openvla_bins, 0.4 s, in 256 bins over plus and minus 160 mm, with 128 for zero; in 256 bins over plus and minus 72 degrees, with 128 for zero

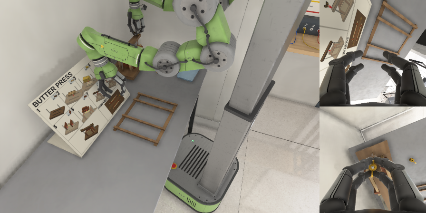R -140 -456 1302, 0 68 74, 76 47 -44, 0, tips 18 -5 146, 18 8 146, -18 5 145, -18 -9 146. L -196 -65 955, 25 73 64, 97 -16 -20, 46, tips 18 30 146, 18 -31 147, -18 -31 146, -18 31 146. Base. Camera 819, 0 -68 -74

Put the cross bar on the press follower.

127 129 128 128 155 158 0 128 128 128 128 128 128 128 128 128 128 128 129 128 128 128 128 128 128 92 128 128 128 128 128 128 128 128 128 128 128 128 128 128 128
